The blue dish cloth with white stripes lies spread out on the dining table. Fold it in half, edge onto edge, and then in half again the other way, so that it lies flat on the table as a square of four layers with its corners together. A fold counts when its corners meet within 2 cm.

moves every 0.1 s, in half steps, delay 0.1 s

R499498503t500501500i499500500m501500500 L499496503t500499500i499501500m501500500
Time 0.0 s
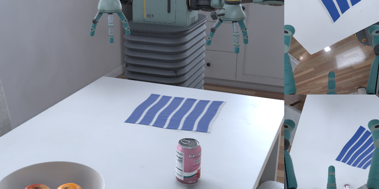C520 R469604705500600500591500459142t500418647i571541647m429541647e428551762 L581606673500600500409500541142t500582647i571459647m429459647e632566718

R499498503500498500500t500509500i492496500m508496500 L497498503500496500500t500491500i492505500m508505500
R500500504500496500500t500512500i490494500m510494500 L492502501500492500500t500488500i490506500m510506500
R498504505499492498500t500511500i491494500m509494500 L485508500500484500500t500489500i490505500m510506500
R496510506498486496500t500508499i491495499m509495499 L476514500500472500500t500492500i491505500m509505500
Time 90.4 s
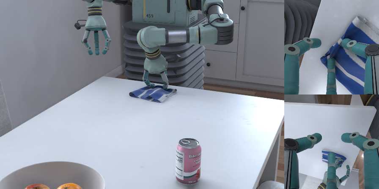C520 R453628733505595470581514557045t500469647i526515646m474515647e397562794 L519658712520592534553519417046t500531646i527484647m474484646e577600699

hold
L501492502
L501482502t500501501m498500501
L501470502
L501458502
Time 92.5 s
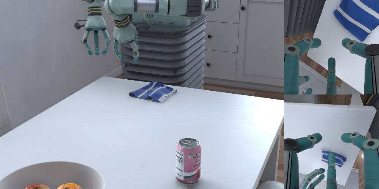C520 R453628733505595470581514557045t500469647i526515646m474515647e397562794 L490626708520592534553519417047t500532647i527484647m473484647e547575702

hold
hold
hold
hold
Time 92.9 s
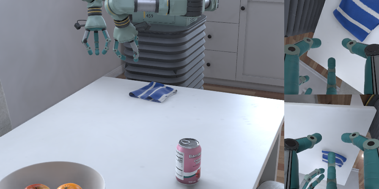C520 R453628733505595470581514557045t500469647i526515646m474515647e397562794 L489626708520592534553519417047t500532647i527484647m473484647e547575702

hold
hold
hold
hold
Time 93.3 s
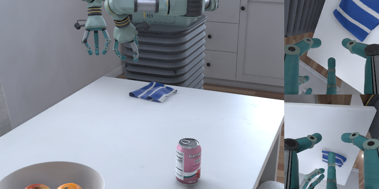C520 R453628733505595470581514556045t500469647i526515646m474515647e397562794 L489626708520592534553519417047t500532647i527484647m473484647e547575702

done
